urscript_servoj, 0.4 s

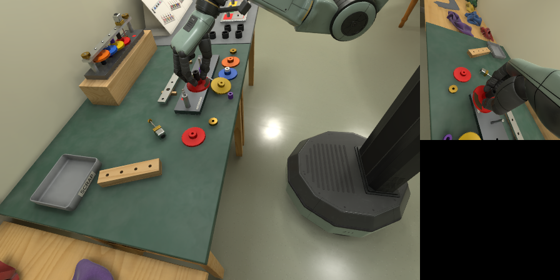R joints -7 20 100 23 -87 -31, 648 163 942, 3 4 -100, 72 69 5, 15, tips 19 39 149, 30 73 150, 8 72 150, -14 51 68. Torso joints 680. Base. Camera 450 665 1310, 24 -58 -78, -97 -20 -15
servoj([-0.1152, 0.3482, 1.7528, 0.3988, -1.5210, -0.5467])
rq_move(222)
set_thumb([0.019, 0.039, 0.149])
set_index([0.030, 0.073, 0.150])
set_middle([0.008, 0.072, 0.150])
set_ring([-0.014, 0.051, 0.068])
set_torso([0.680])
set_base([0.000, 0.000, 0.0000])

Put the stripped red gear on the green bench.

servoj([-0.1947, 0.3301, 1.7647, 0.3566, -1.4901, -0.4842])
rq_move(255)
set_thumb([0.021, 0.046, 0.147])
set_index([0.029, 0.068, 0.149])
set_middle([0.007, 0.070, 0.149])
set_base([0.000, 0.000, -0.0002])
